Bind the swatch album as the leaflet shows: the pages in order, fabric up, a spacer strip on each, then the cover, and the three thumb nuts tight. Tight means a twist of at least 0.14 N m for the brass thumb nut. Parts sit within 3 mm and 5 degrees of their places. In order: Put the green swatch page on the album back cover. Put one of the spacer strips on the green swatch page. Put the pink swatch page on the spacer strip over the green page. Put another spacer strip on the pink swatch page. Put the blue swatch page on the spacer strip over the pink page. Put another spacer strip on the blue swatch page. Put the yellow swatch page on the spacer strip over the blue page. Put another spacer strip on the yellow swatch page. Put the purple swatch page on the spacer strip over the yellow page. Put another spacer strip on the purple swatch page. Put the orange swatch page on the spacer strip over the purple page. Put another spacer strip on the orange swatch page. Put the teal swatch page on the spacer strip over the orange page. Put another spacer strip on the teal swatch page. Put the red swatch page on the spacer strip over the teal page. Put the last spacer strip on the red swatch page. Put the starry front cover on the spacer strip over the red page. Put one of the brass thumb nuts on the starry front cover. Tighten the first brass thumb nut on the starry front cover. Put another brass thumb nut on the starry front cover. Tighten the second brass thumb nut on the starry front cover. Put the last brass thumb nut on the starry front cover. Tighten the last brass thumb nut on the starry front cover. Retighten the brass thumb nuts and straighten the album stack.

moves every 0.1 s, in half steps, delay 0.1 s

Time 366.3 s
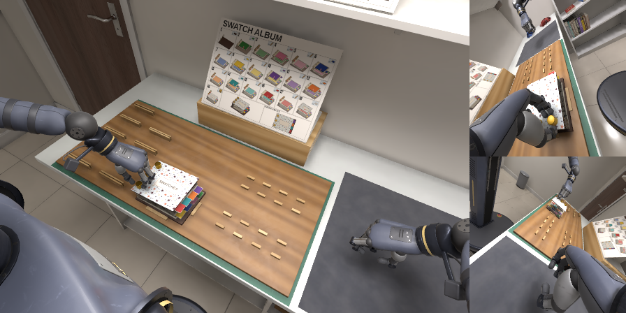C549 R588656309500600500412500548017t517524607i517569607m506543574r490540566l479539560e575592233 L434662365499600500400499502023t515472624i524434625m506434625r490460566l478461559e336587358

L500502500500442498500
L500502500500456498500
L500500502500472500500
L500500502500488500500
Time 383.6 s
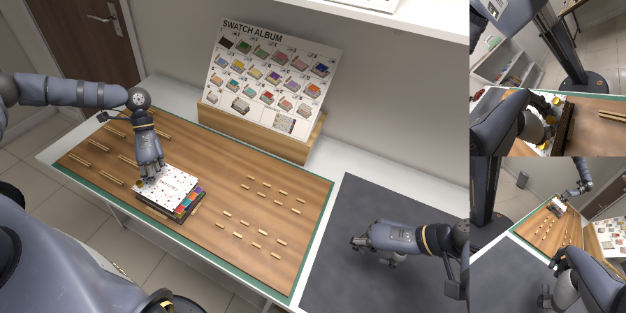C549 R588656309500600500412500548017t517524607i517569607m506543574r490540566l478539560e575593233 L440663375501600497473503596015t515468625i524437625m506439626r490460567l478461560e366592379

L500500498500544500500t500494500i500504501m500505500
L500500500500544502500t500493499i500505500m500506499
L500502500500544502500t501493498i499502499m500503498l500500499
L498502500500544500500t503482494i498509497m499510496r500500497l500500498e535496509
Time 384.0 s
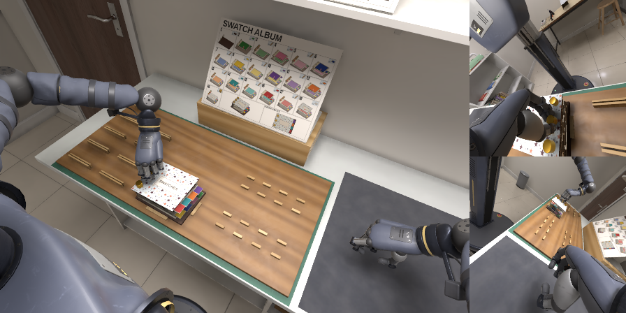C549 R588656309500600500412500548017t517524607i517569607m506543574r490540566l478539560e575593233 L440663375500600497502503600008t514465625i524440626m506444626r490460567l479461560e373593381

L498502500500544500500t504472488i497513495m499514493l501500497
L498500500500540500500t505469485i497515494m499516492r500500497
L496500499500524500500i497515494r500500497l501499497
Lr500500497
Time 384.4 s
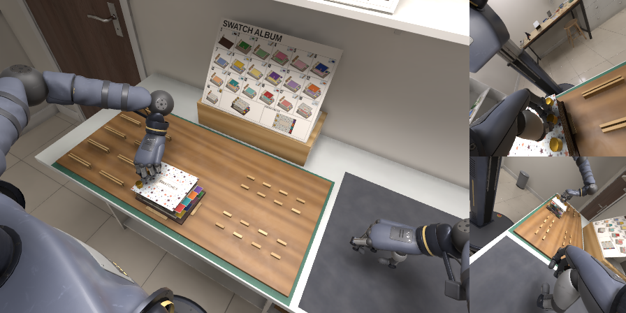C549 R588656309500600500412500548017t517524607i517569607m506543574r490540566l479539560e575593233 L441663374499600497534503594000t513460624i524441625m506448625r490460564l479461557e381593383

L494500499502502502500i497518492m500505497r500500497l500500498
Lt506473487i497518493m500506496r500500497l500500498
hold
L494500499500498500500t504479491i497514495m500504497
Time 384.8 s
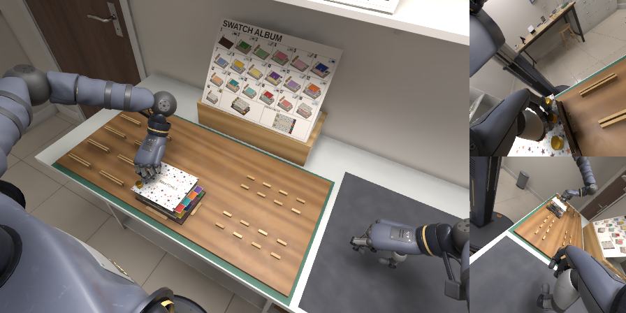C549 R588656309500600500412500548017t517524607i517569607m506543574r490540566l479539560e575593233 L441663375499600497538503593000t513460623i524439626m505455621r490460560l479461555e382593383

L492500499500492500500t501494498i499505498m501499500r500500501l500500501
L488502498500486502500t499506502i500501500m500492503r500500502l500500502
L488504500500488500500t499511503i500497500m500488504r500500503
Lt498514502i500493500m500483504r500500503l501500502
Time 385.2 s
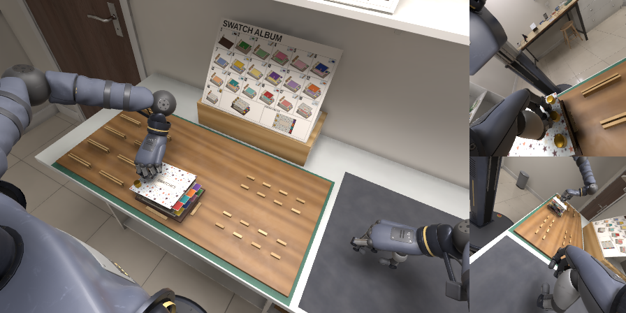C549 R588656309500600500412500548017t517524607i517569607m506543574r490540566l478539560e575593233 L441663374499600497533503594000t516455622i524439626m505457620r491460560l478460555e381593383

L490502503t498517501i500489500m501483503r500500503l501501503
L496496503t501512500i500493499m501485502r499500503
L498490502i500497500r499500503l500500502
L500482498t501502500i500501500
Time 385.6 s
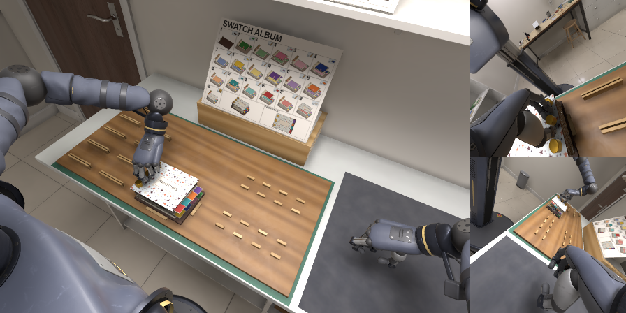C549 R588656309500600500412500548017t517524607i517569607m506543574r490540566l478539560e575593233 L440663375499600497531503595025t514473624i524429626m506436624r491460564l479461558e379592383

L501480496i500502500l500500501
L502484498i500502500m500499501e504484503
L502490500e504486503
Le502500500
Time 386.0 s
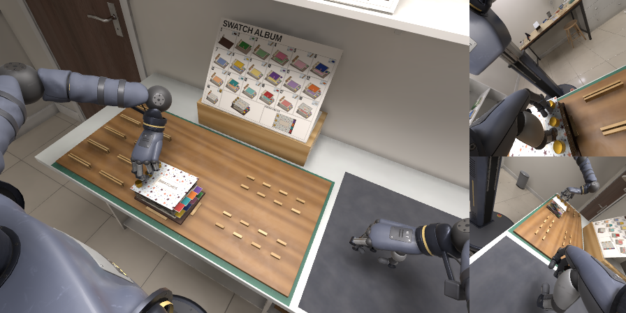C549 R588656309500600500412500548017t517524607i517569607m506543574r490540566l478539560e575593233 L440659374499600498531503595029t515475624i524431625m506432625r490460566l479461559e379590383

hold
hold
hold
hold
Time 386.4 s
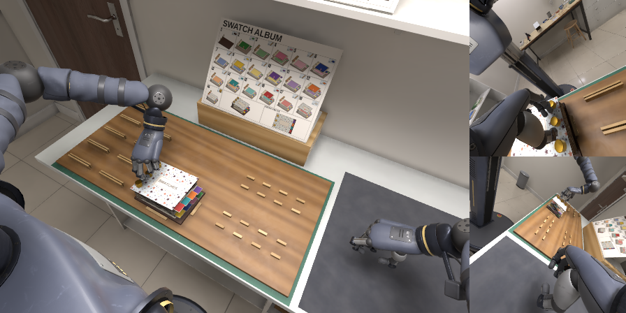C549 R588656309500600500412500548017t517524607i517569607m506543574r490540566l478539560e575593233 L440659374499600497531503595029t515475624i524431625m506431626r490460566l479461559e379590383

L499492496501492496500
L500482488501484492500
L501466464504472486500
L504456442507460481500
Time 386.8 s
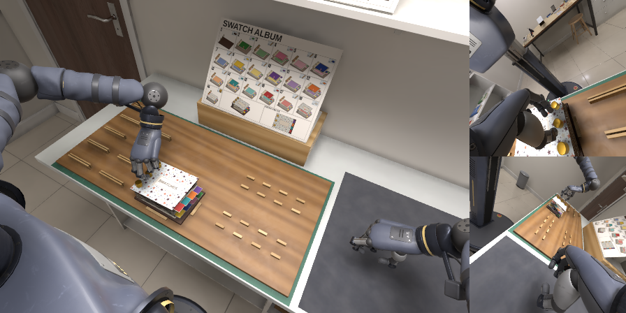C549 R588656309500600500412500548017t517524607i517569607m506543574r490540566l478539560e575593233 L440656372503600498523501597029t515475624i524431625m506431626r490460566l479461559e376590382

L502460422509452477500e413486468
L502478411507450477500e416488465
L500508409505452474500
L501536415504454472500
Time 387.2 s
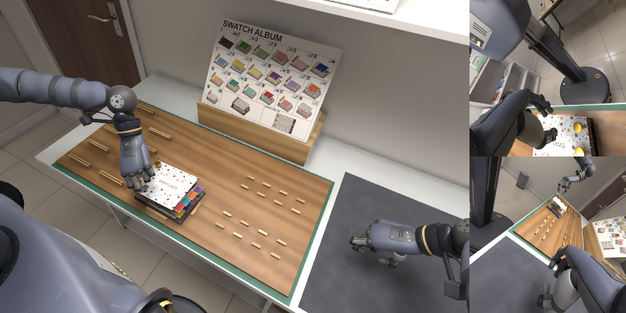C549 R588656309500600500412500548017t517524607i517569607m506543574r490540566l478539560e575593233 L442650356518598509488493599029t515475624i524431625m506431626r490460566l479461559e359586376

L503556432502454468500
L505572450501456464500
L506572467501458462500
L507562481503460464500
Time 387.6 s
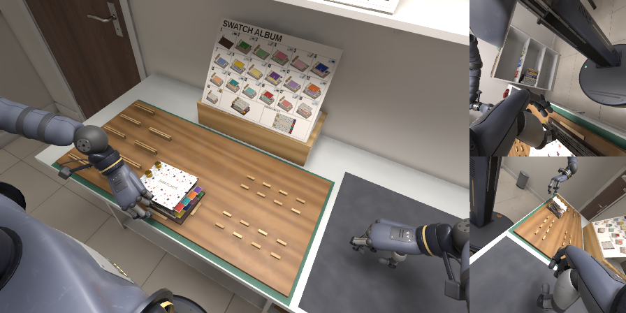C549 R588656309500600500412500548017t517524607i517569607m506543574r490540566l478539560e575593233 L444664343538590522451500587029t515475624i524431625m506431626r490460566l479461559e342594364

L505546491502464468500
L506534497501470474500
L504524499503478480500
L502516500502484486500
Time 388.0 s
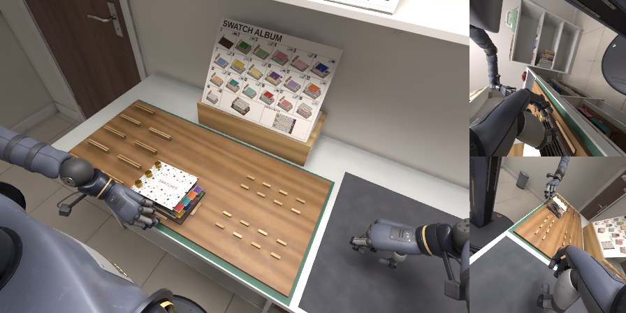C549 R588656309500600500412500548017t517524607i517569607m506543574r490540566l478539560e575593233 L446671342548581533433509574029t515475624i524431625m506431626r490460566l479461559e337600358

L501514504501490492500
L503516506
L505516507
L503514506
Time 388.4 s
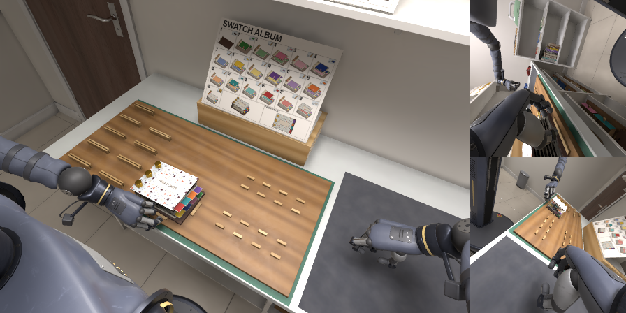C549 R588656309500600500412500548017t517524607i517569607m506543574r490540566l478539560e575593233 L446674343550579536430512571029t515475624i524431625m506431626r490460566l479461559e336603356

L501510504
hold
L500502500
hold
hold
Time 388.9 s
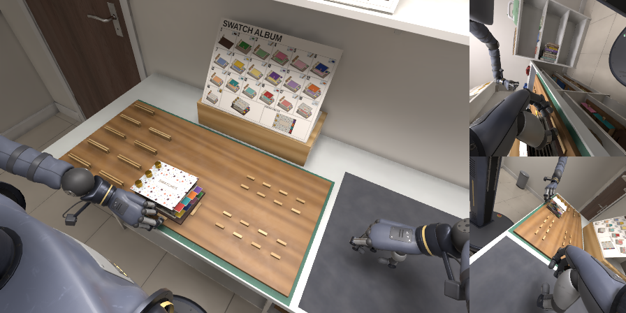C549 R588656309500600500412500548017t517524607i517569607m506543574r490540566l478539560e575593233 L447676344550579536430511571029t515475624i524431625m506431626r490460566l479461559e337604357

hold
L502500502
L505502505
L507502505502500502500
L507500507
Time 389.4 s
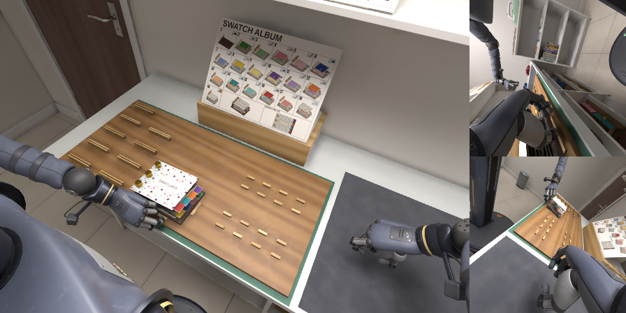C549 R588656309500600500412500548017t517524607i517569607m506543574r490540566l478539560e575593233 L447676344549579536430511571029t515475624i524431625m506431626r490460566l479461559e338604357

L505500507
L503502508
L505502509
L500500500t498502501
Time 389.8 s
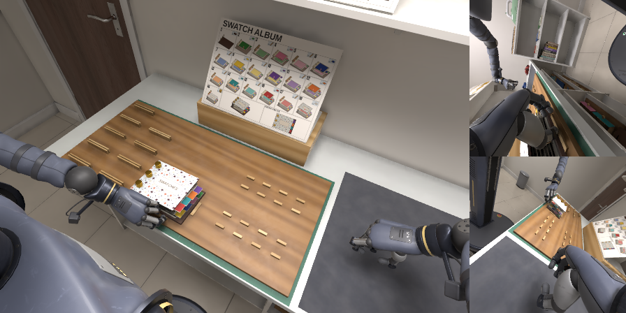C549 R588656309500600500412500548017t517524607i517569607m506543574r490540566l479539560e575593233 L448676345549579536430510571027t517473624i524431625m506431626r490460566l479461559e339605358

L500502498t497503501
Lt499501500
hold
hold
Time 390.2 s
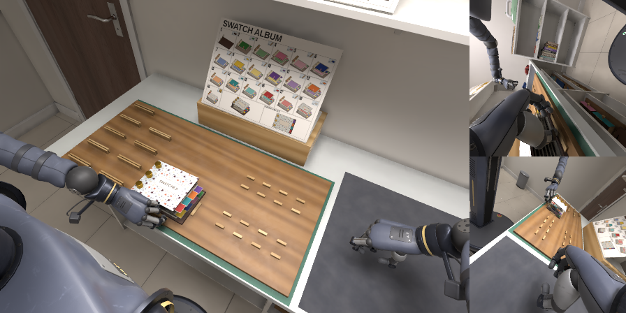C549 R588656309500600500412500548017t517524607i517569607m506543574r490540566l478539560e575593233 L448676345549579537430510571029t514475624i524431625m506431626r490460566l479461559e339605358

hold
L498498498t501499500i500501500m500501500
L497494494
L493490489498500502500
L491484489494498503500
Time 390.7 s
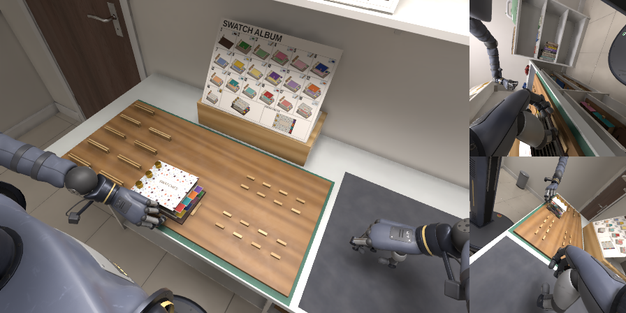C549 R588656309500600500412500548017t517524607i517569607m506543574r490540566l478539560e575593233 L448676345549579536430510571028t515475624i524432625m506432626r490460566l479461559e338605358

L486470498483496508500
L483456508474494513500
L479444521469488520500
L476432531466482526500
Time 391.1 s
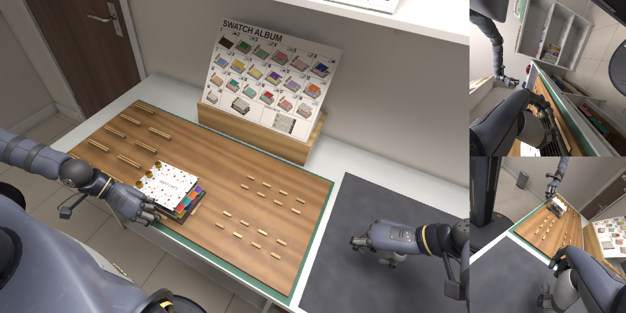C549 R588656309500600500412500548017t517524607i517569607m506543574r490540566l478539560e575593233 L445670344543586528428514568027t515474624i524432625m506432626r490460566l479461559e337597358

L474432543466476530500
L476446559469470532500
L479468570474468531500
L483490570476470525500
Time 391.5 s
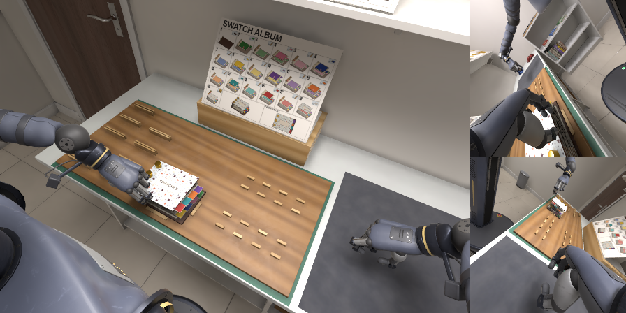C549 R588656309500600500412500548017t517524607i517569607m506543574r490540566l478539560e575593233 L438657353521597512414512550027t515474624i524432625m506432626r490460566l479461559e334590356

L484506556481476518500
L487512535487484510500
L494516517493492505500
L497520506
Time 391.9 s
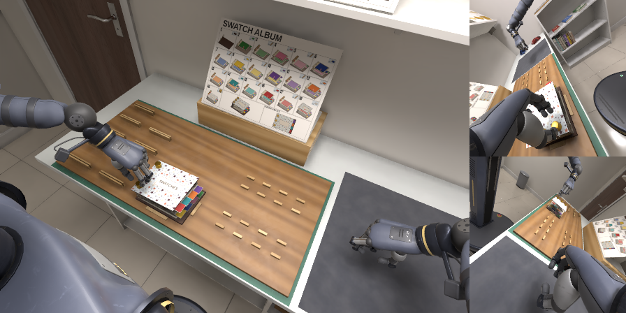C549 R588656309500600500412500548017t517524607i517569607m506543574r490540566l478539560e575593233 L434657364506600499406506533027t515474624i524432625m506432626r490460566l479461559e335589358

L498520502500500500500
L500518500
L500514500
L500510500
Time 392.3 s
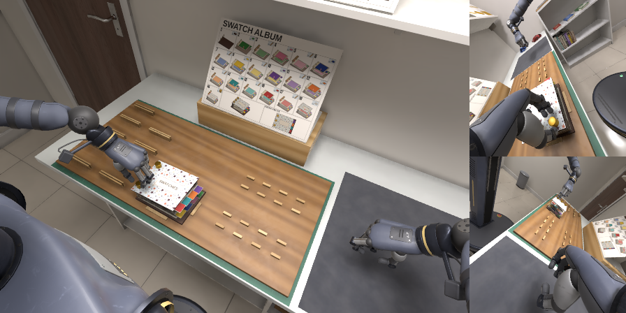C549 R588656309500600500412500548017t517524607i517569607m506543574r490540566l478539560e575593233 L434661365505600498405506532027t515474624i524432625m506432626r490460566l479461559e336590359

L502506500
L502504500
L500502500
hold
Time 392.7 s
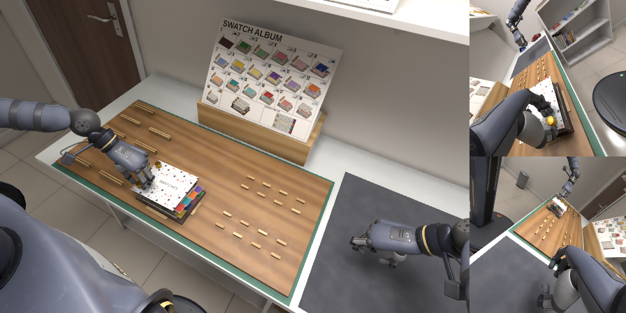C549 R588656309500600500412500548017t517524607i517569607m506543574r490540566l478539560e575593233 L434663365505600498405506532027t515474624i524432625m506432626r490460566l479461559e337591359

hold
L500500498t500496500i500505500m500506500
hold
Lt500496500i500505500m500506500
L498500500502502500500t500496500i500505500m500506500
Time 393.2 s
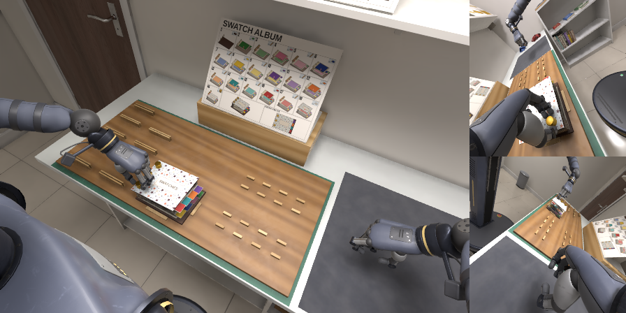C549 R588656309500600500412500548017t517524607i517569607m506543574r490540566l478539560e575593233 L434663365505600498405506532020t515472624i524436626m506437626r490460566l479461559e337591359

L500500500502514500500t500496500i500505500m500506500
L500498500500526500500t500496500i500506500m500501499
L500500500500532502500t500499500i500501500m500502499
L500500502500536500500t501487496i499505498m500507497r500499499l500499499
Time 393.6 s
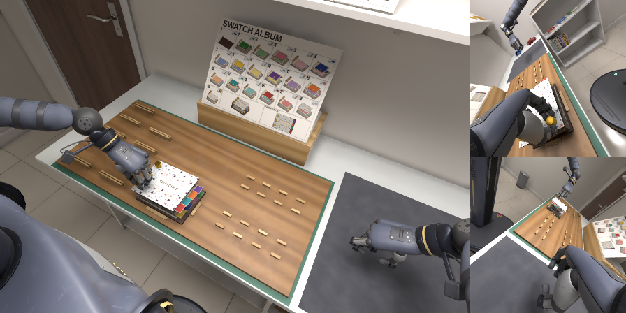C549 R588656309500600500412500548017t517524607i517569607m506543574r490540566l478539560e575593233 L434663365505600498409505541014t516470625i524441626m506441626r490460566l479461559e338591361

L502500500500540500500t502477491i498511495m500513494r500500497l501500497
L502500500500538500500t502474489i497513494m499513493l501500497e533500527
L500500500498524500500t500474490i497514495m499513494r500500497l501500497
L500498500t499473489m499513494r500500497l501500497
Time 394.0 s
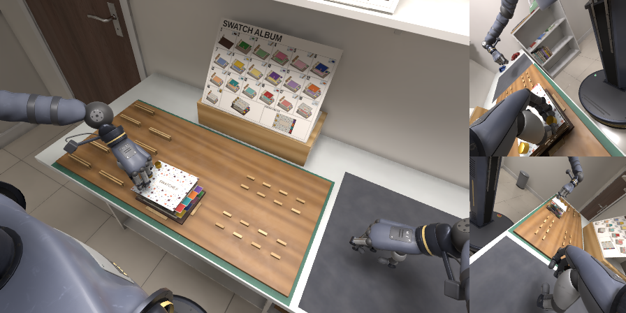C549 R588656309500600500412500548017t517524607i517569607m506543574r490540566l478539560e575593233 L434663365504600497424505565010t518467624i524441625m506443625r490460564l479461557e344592366

Lt498475490m500512495
Lt498478491i498513495m500510495r500500497l500500498
L500498500500502500500t498473489i497515494m500512494l500500498
L500498500502516500500t498471487i497516493m500514493r500499497
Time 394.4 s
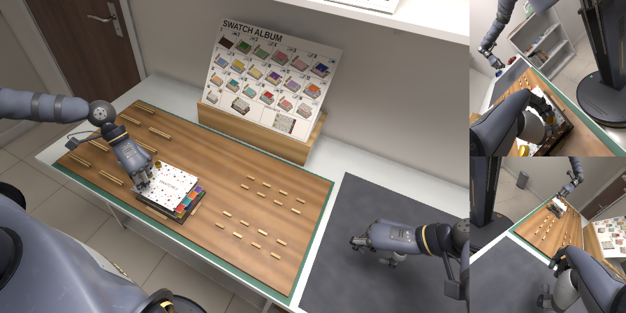C549 R588656309500600500412500548017t517524607i517569607m506543574r490540566l478539560e575593233 L434663365504600496426506567010t518467624i524441626m506443625r490460560l479461554e344592366

L500500500502530500500l500499498
L500500498500536502500r500499498
L500498498500536502500t495471487r500499499
L498498498500522502500m499512494r500499499l500499499
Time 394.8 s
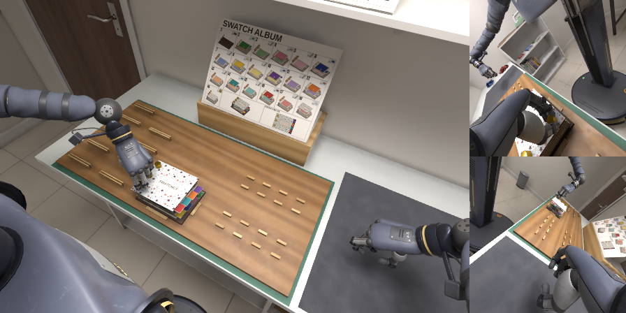C549 R588656309500600500412500548017t517524607i517569607m506543574r490540566l478539560e575593233 L435663365504600496440505580009t521467624i525441626m507444625r490459557l479460552e348593369

L498498498500508500500
Lt491471487r499499499
L498500500500498500500
hold
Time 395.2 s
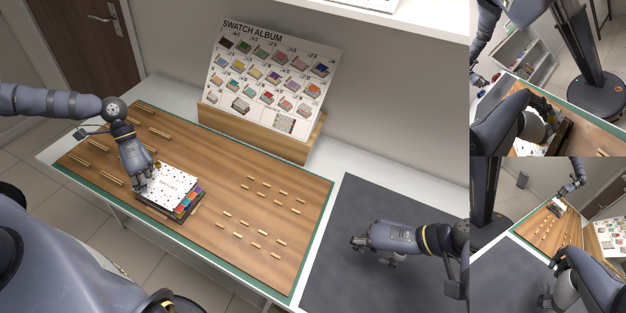C549 R588656309500600500412500548017t517524607i517569607m506543574r490540566l478539560e575593233 L434663365504600496448505585009t523467624i525441626m507445625r490459556l478459551e351593371

Lt490471487m499511495r500498499l500499500
hold
Lt489471487
L500498498500494502500t496485495i498508497m500505497r500501500
L498498498498480502500t501500500i500501500m501500500l500501500
